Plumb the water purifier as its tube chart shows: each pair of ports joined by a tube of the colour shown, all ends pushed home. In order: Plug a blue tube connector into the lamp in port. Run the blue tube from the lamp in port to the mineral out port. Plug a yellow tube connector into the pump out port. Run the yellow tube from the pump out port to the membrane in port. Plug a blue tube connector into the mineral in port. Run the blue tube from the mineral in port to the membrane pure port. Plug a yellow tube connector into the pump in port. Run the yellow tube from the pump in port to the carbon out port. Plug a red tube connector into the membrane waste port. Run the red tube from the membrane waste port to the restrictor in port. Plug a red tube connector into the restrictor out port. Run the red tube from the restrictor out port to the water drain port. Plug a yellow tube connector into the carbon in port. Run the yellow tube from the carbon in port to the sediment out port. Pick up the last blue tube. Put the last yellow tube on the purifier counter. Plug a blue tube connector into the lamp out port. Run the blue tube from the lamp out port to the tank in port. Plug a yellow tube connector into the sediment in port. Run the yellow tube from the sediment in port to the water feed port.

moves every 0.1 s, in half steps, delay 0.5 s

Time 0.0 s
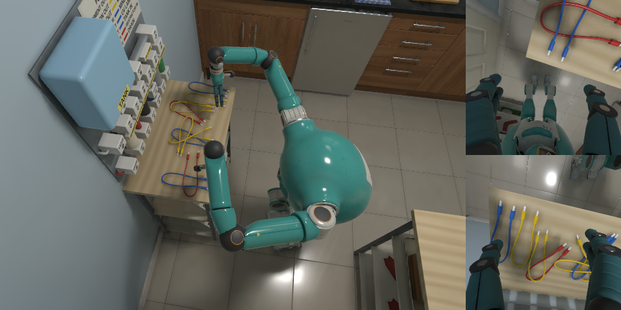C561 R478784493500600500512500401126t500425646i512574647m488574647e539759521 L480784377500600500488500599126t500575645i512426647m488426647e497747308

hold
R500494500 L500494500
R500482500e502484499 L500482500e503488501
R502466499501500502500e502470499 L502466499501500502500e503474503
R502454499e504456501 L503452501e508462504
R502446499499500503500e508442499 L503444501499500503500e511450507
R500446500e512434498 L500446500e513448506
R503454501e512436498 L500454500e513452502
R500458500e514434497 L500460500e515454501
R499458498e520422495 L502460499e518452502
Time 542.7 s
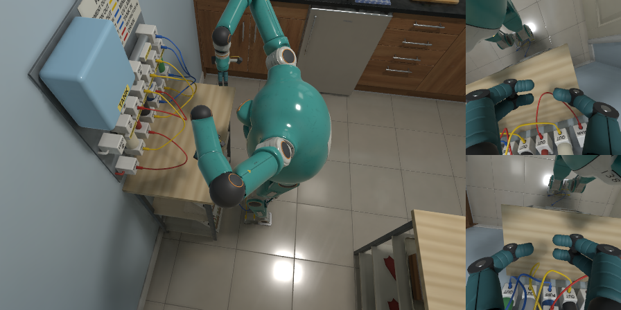C561 R486755487501600500502500400026t500477629i512521631m488521631e518692555 L471756393500600500445500416026t500522629i512479630m488479630e493683323

hold
hold
hold
hold
hold
hold
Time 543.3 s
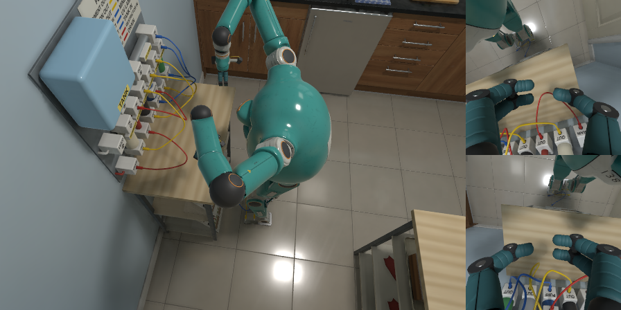C561 R486755487501600500502500400026t500477629i512521631m488521631e518692555 L471756393500600500445500416026t500522629i512479630m488479630e493683323

hold
hold
hold
hold
hold
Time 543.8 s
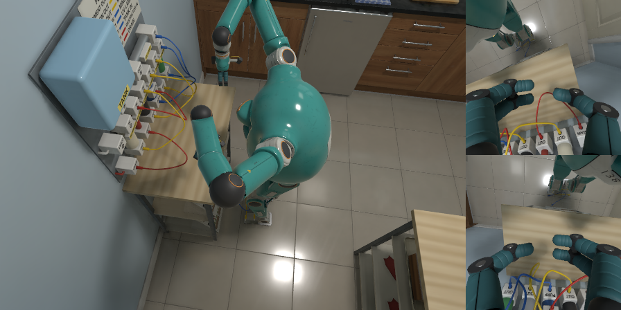C561 R486755487501600500502500400026t500477629i512521631m488521631e518692555 L471756393500600500445500416026t500522629i512479630m488479630e493683323

hold
hold
hold
hold
hold
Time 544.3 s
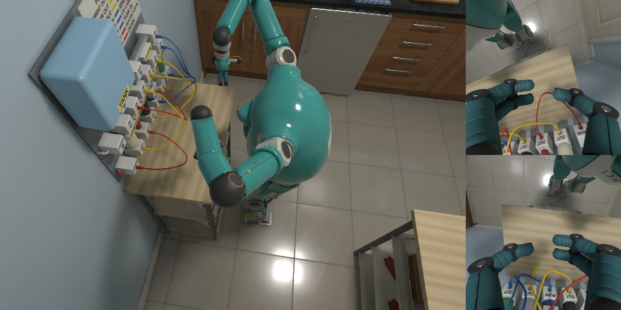C561 R486755487501600500502500400026t500477629i512521631m488521631e518692555 L471756393500600500445500416026t500522629i512479630m488479630e493683323

hold
hold
hold
hold
hold
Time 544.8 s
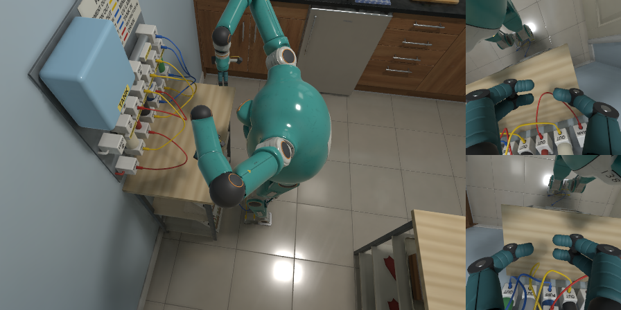C561 R486755487501600500502500400026t500477629i512521631m488521631e518692555 L471756393500600500445500416026t500522629i512479630m488479630e493683323

hold
B498500500
B492500500
B483500500
B473500500
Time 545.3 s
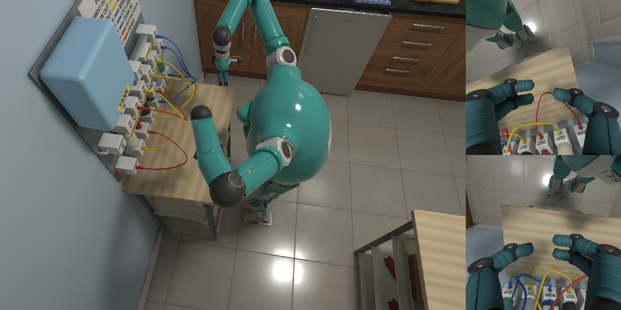C561 R486755487501600500502500400026t500477629i512521631m488521631e518692555 L471756393500600500445500416026t500522629i512479630m488479630e493683323

L508498499 B463500500
B454500500
B447500500
B442500500
B438500500
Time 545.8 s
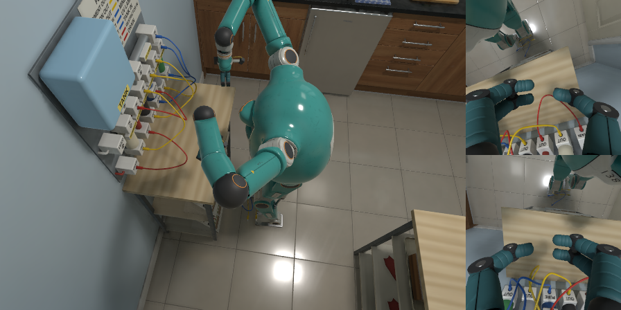C561 R492756486501600500502500400026t500477629i512521631m488521631e524692554 L477756393501600500445501416026t500522629i512479630m488479630e500683322

B435500501
B433500501
B434500500
B436500500
B440500500
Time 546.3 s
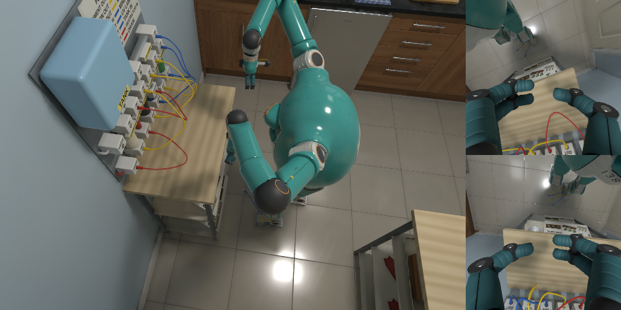C561 R522756482501600500502500400026t500477629i512521631m488521631e554692549 L508756388500600500445500416026t500522629i512479630m488479630e529683318

B445500500
B451500500
B459500500
B468500500
B477500500
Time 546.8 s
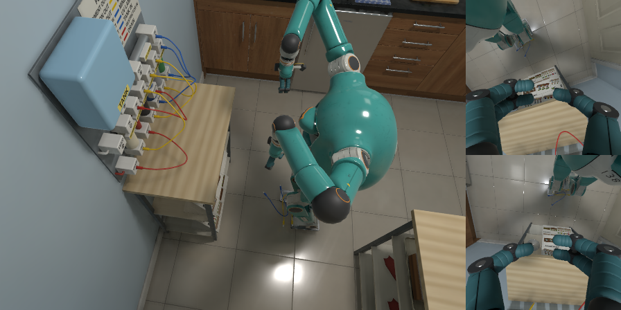C561 R558755476501600500502500400026t500477629i512521631m488521631e589692544 L544756383500600500445500416026t500522629i512479630m488479630e565683312

B487500500
hold
hold
B500500500
hold
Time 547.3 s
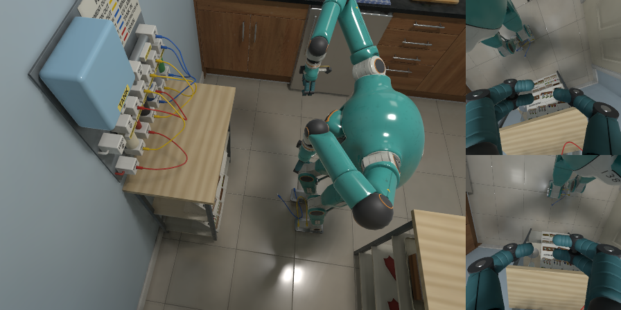C561 R579755473500600500502500400026t500477629i512521631m488521631e610692541 L565756379500600500445500416026t500522629i512479630m488479630e586683309

hold
hold
hold
hold
hold
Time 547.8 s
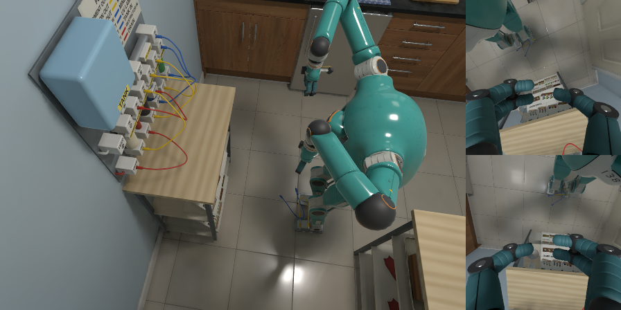C561 R579756473501600500502500400026t500477629i512521631m488521631e611692541 L565756379500600500445500416026t500522629i512479630m488479630e587683309

hold
hold
hold
hold
hold
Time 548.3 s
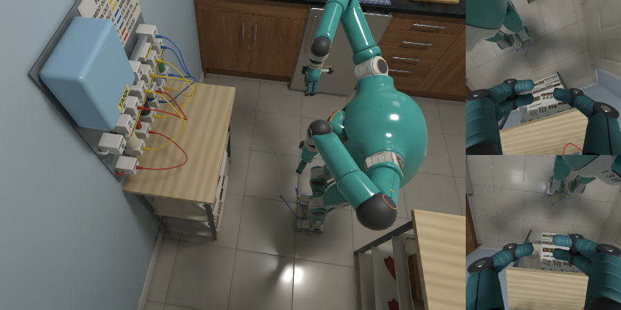C561 R579756473501600500502500400026t500477629i512521631m488521631e611692541 L565756379500600500445500416026t500522629i512479630m488479630e587683309

hold
hold
hold
hold
hold
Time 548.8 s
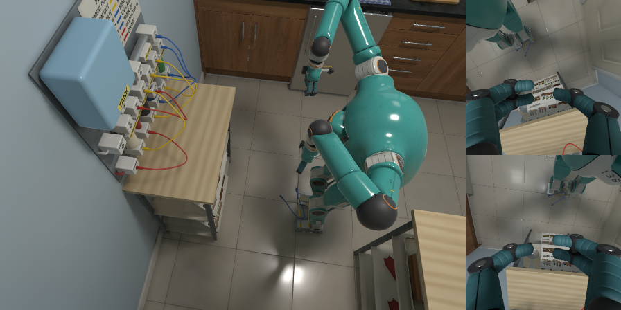C561 R580755473501600500502500400026t500477629i512521631m488521631e611692541 L565756379500600500445500416026t500522629i512479630m488479630e587683309

hold
hold
hold
hold
hold
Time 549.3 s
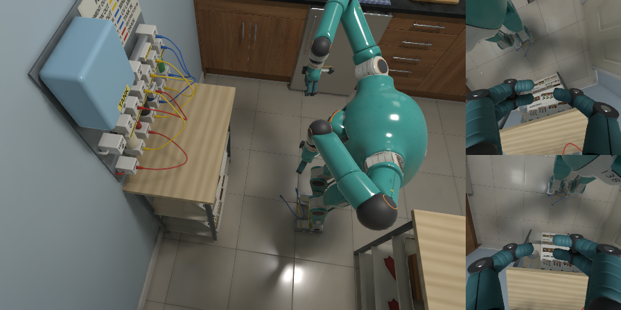C561 R580755473501600500502500400026t500477629i512521631m488521631e611692541 L565756379500600500445500416026t500522629i512479630m488479630e587683309

hold
hold
hold
hold
hold
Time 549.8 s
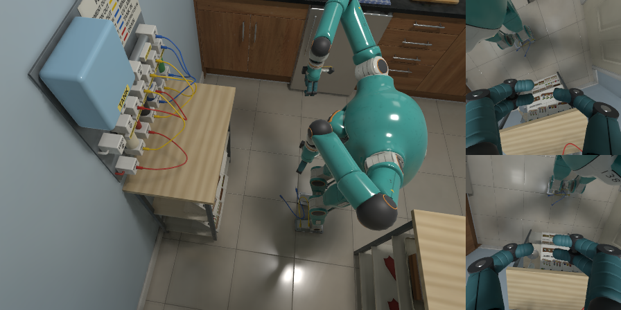C561 R580755473501600500502500400026t500477629i512521631m488521631e611692541 L565756379500600500445500416026t500522629i512479630m488479630e587683309

hold
hold
hold
hold
hold
